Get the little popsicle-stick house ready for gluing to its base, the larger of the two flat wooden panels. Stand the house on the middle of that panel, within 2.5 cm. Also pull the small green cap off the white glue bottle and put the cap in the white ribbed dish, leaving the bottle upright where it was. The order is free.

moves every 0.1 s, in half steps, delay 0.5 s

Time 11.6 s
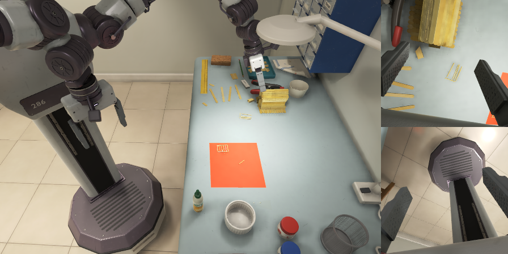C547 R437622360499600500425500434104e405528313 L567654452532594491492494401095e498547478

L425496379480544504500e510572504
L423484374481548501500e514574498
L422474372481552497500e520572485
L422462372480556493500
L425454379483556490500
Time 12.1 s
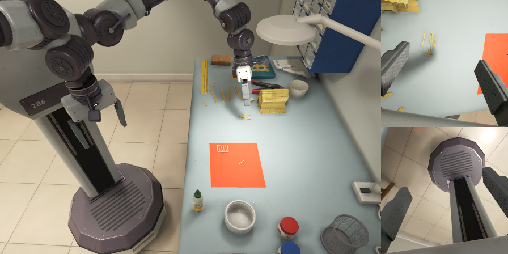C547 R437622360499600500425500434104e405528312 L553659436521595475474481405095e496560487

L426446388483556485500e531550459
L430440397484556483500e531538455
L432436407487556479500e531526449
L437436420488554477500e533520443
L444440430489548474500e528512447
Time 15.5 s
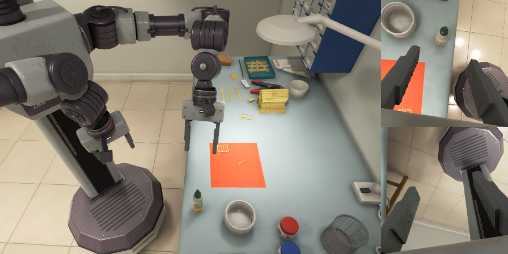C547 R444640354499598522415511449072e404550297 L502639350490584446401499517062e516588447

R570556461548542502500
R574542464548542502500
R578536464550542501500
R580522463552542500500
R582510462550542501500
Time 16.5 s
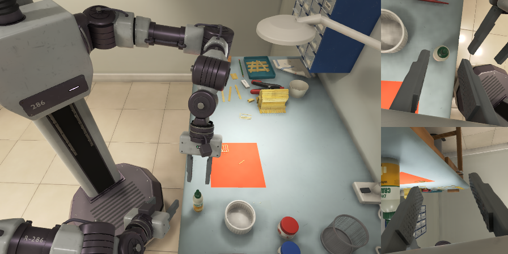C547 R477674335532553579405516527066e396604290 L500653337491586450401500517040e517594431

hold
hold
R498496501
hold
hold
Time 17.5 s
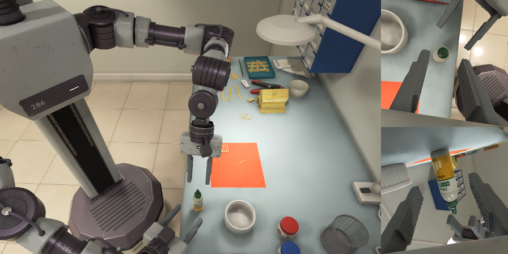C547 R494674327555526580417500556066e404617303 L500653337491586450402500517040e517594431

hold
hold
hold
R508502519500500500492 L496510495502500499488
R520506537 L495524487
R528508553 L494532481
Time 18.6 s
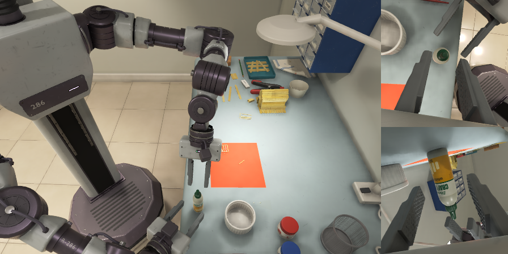C547 R497674331554526580417500556058e405618304 L499656335491587451402500517031e516596429

L496500500
R494496502 L496500500
L497500499
hold
hold
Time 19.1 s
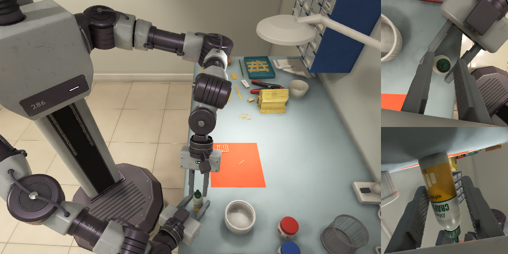C547 R503676340554526580417500556041e411620312 L499662332491587451402500517027e515600426

L500486500
L500474500
L497464499
L496466502
L496476500
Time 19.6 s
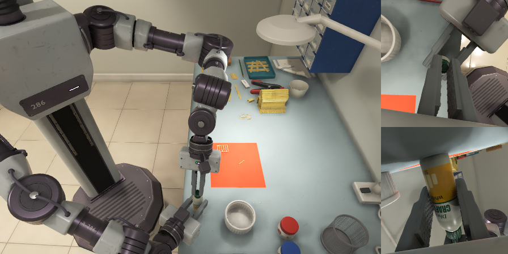C547 R503676341554526580417499556030e411620312 L499663331491587451402499517009e515600426

hold
hold
L498498501
hold
R494496502500500500533 L507498497
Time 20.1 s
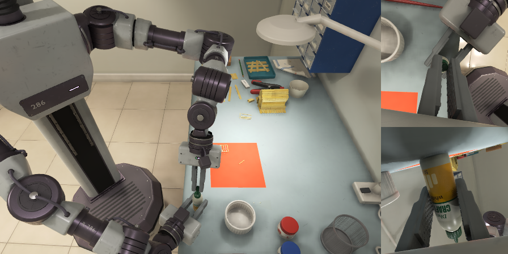C547 R503676341554526580417500556030e411620312 L499656331491586451402500517009e516597425

L523500487499498498500
L543506474499490498500
L560516463500482500500
L572528460500476500500
L583538464499474498500
R489492494 L582546473499476498500
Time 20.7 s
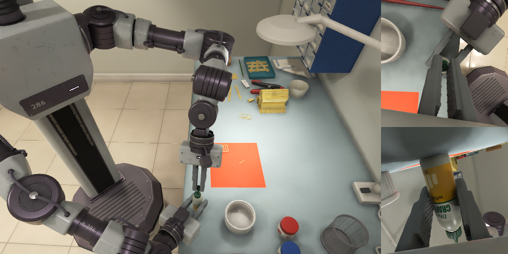C547 R503676341554526580417500556033e411620312 L500656331491587451401499517009e516596425

R480488478 L572548480499478498500
R466480453e481488469 L555544486499482498500
R450474436e470484458 L537534491499486498500
R442472422e463482452 L521520498
R441474425e468482459 L507506501
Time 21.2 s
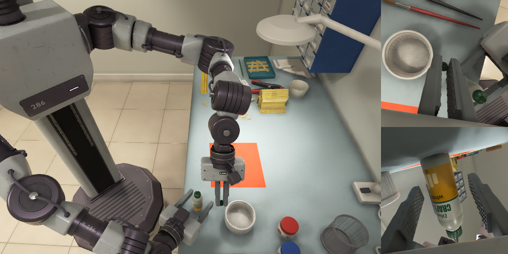C547 R503676340554526580417500556064e411620312 L518663322499587450400499500009e515598419

R449478439e477484470
R464482459
R478488477
hold
R494496500
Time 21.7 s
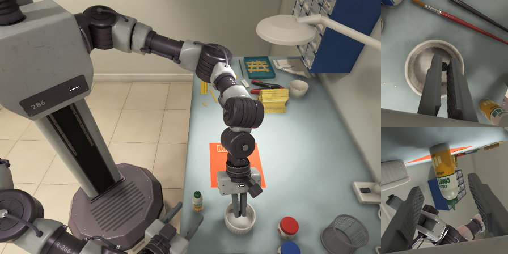C547 R493672326555526580417500556064e404617302 L529672319505586450401500489009e513602414

hold
hold
hold
hold
hold
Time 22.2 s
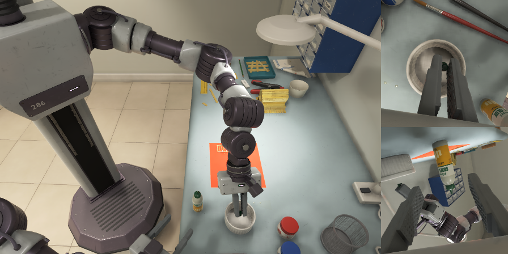C547 R487669317554526580417500556064e399614296 L529672319505586450401500489009e513602415

R494498502
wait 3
L500516500
L504534498
R496498502 L504548498
L505546496
L503540497
L501532497
L499518498
L497508499
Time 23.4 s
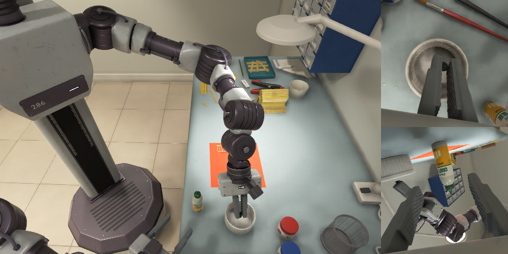C547 R487669318554526580417500556064e398614296 L530675319505587450401500489009e513604414

L498502501
L498502501500498500514
L498500501500498500511
hold
hold
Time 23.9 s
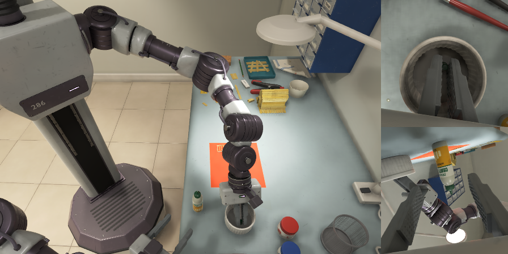C547 R487669317554526580417500556064e399614296 L531685318505586450401499489009e511608412

hold
hold
L498480501
L498460501
L498434501
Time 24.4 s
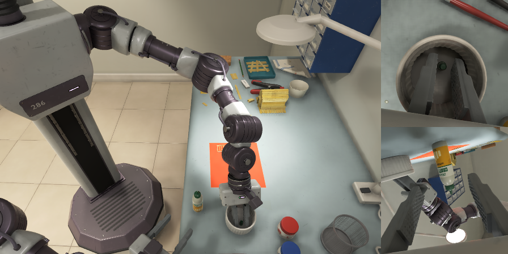C547 R487669317554526580417500556064e399614296 L531686318505586450401499488020e510609411

L496420502
L497412499
L497416499
L497436499
L497456499
L497478499
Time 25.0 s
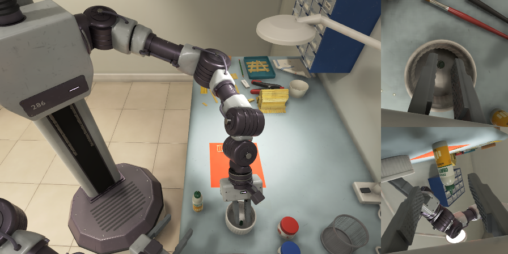C547 R487669317554526580417500556064e399614296 L531677318506586450401500488020e512606413

hold
hold
hold
L496498502
hold
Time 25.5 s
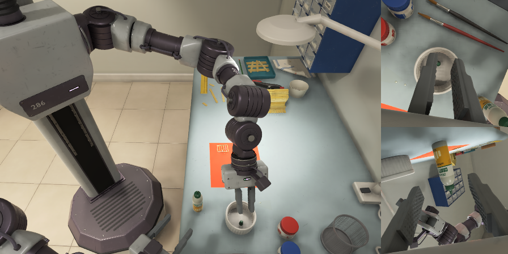C547 R487669317554526580417500556064e399614296 L531661318506586450401500488020e514597413

hold
hold
hold
hold
hold
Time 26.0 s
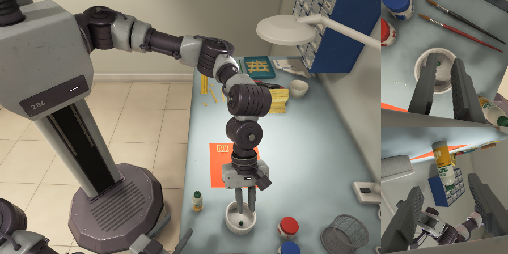C547 R487669317554526580417500556064e399614296 L531661318505586450401499488020e514596413

hold
hold
hold
hold
hold
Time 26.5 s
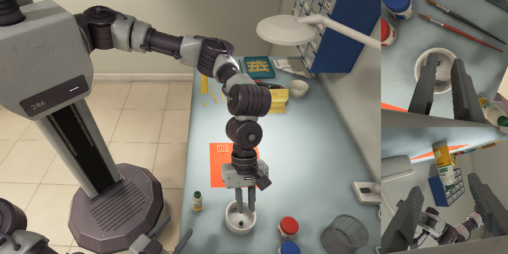C547 R487669317554526580417500556064e399614296 L531661318505586450401499488020e514596413

done
